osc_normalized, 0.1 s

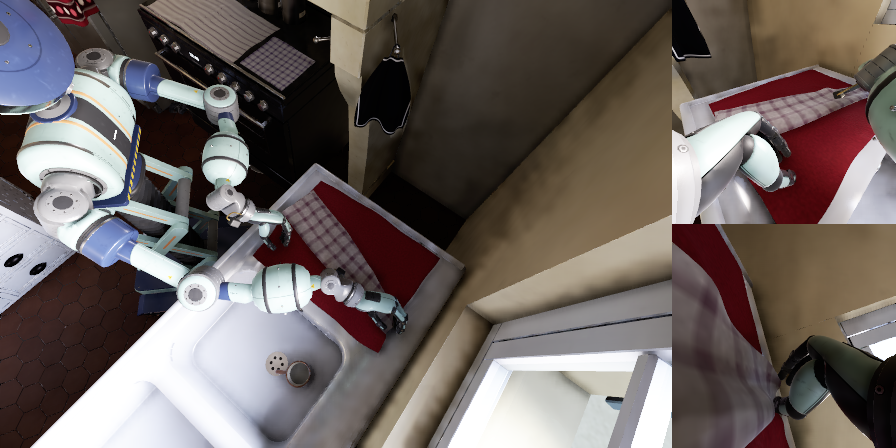R 806 -536 938, 31 -63 -71, 91 -1 41, 25, tips 14 26 123, 21 66 125, 4 66 125, -12 67 122. L 512 -270 944, 11 -53 -84, -92 -37 11, 21, tips 15 -29 125, 21 -64 126, 4 -64 125, -12 -65 121. Camera 607 -625 1842, 8 41 -91, 99 -12 4

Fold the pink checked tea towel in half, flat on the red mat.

[0.009, 0.005, -0.002, -0.039, 0.078, 0.091, 0.34, 0.000, 0.000, 0.000, 0.000, 0.000, 0.000, 0.000, 0.000, 0.000, 0.000, 0.000, 0.000, 0.000, 0.000, 0.000, 0.000, 0.000, 0.000, 0.57, 0.000, 0.000, 0.000, 0.000, 0.000, 0.000, 0.000, 0.000, 0.000, 0.000, 0.000, 0.000]
